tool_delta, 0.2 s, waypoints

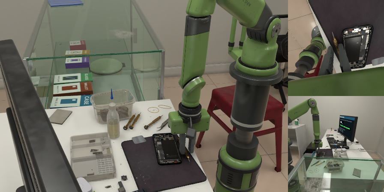R 129 646 795, 0 100 0, -98 0 -19, 16. Camera 652, 0 49 87, 100 0 0

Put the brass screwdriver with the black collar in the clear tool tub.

R499499506500500500500
